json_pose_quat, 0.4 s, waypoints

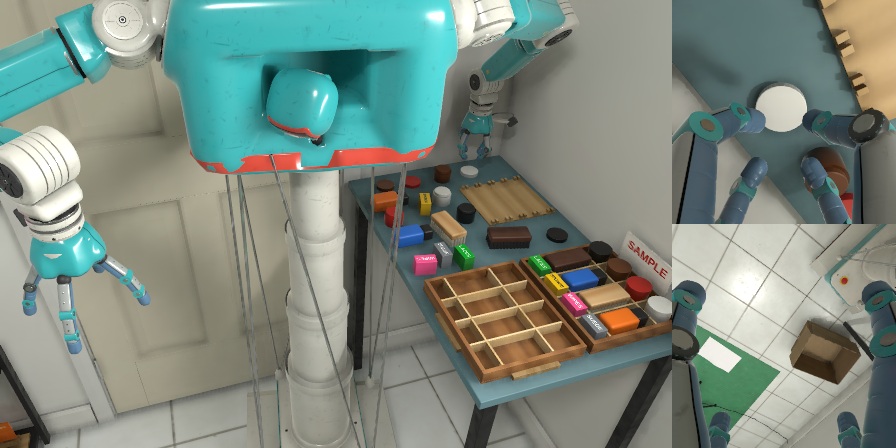R 353 -333 328, 0 0 -100, 0 100 0, 126, tips 0 -73 123, 72 0 123, 0 72 123, -72 0 123. L -388 474 69, -1 -1 -100, 90 44 -1, 40, tips 0 26 123, 26 0 123, 0 -27 123, -27 0 123. Base. Camera 918 -69 864, -79 10 -61, 12 99 0
{"right": {"position": [0.353, -0.333, 0.328], "rotation": [0.002, 0.002, -1.000, 0.001], "gripper": 0.126, "thumb": [0.000, -0.073, 0.123], "index": [0.072, 0.000, 0.123], "middle": [0.000, 0.072, 0.123], "ring": [-0.072, 0.000, 0.123]}, "left": {"position": [-0.388, 0.474, 0.069], "rotation": [0.001, 0.531, 0.848, -0.008], "gripper": 0.040, "thumb": [0.000, 0.026, 0.123], "index": [0.026, 0.000, 0.123], "middle": [0.000, -0.027, 0.123], "ring": [-0.027, 0.000, 0.123]}, "base": [0.000, 0.000, 0.000]}

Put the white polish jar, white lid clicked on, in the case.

{"right": {"position": [0.354, -0.333, 0.328]}, "left": {"position": [-0.393, 0.477, 0.069], "rotation": [-0.001, 0.544, 0.839, -0.006], "thumb": [0.000, 0.026, 0.122]}}
